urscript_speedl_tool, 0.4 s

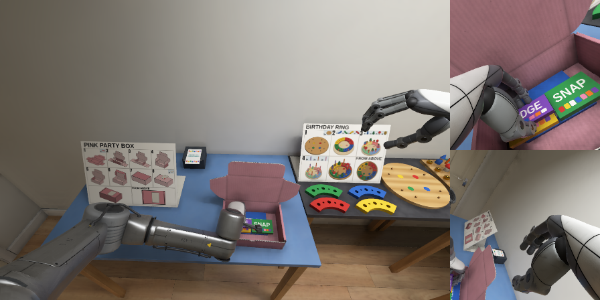R 351 262 347, -39 88 27, -72 -47 50, 48, tips 13 19 134, 25 83 135, 7 83 135, -11 84 131. L 66 749 396, 12 99 1, -9 2 -100, 31, tips 14 -26 134, 25 -73 136, 7 -73 135, -11 -73 132. Base. Head 0 41. Camera 1591, 0 66 75, 100 0 0

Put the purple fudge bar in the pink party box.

speedl(in_tool([0.000, 0.000, 0.000, 0.00, 0.00, 0.00]), a=5) # right
rq_move(137) # right
set_thumb([0.000, 0.000, 0.000]) # right
set_index([0.000, 0.000, 0.000]) # right
set_middle([0.000, 0.000, 0.000]) # right
set_ring([0.000, 0.000, 0.000]) # right
speedl(in_tool([0.000, 0.000, 0.000, 0.00, 0.00, 0.00]), a=5) # left
rq_move(174) # left
set_thumb([0.000, 0.035, 0.006]) # left
set_index([0.002, -0.021, 0.004]) # left
set_middle([0.000, -0.012, 0.003]) # left
set_ring([0.000, -0.010, 0.002]) # left
set_base([0.000, 0.000, 0.000])
set_head([0.00, 0.00])
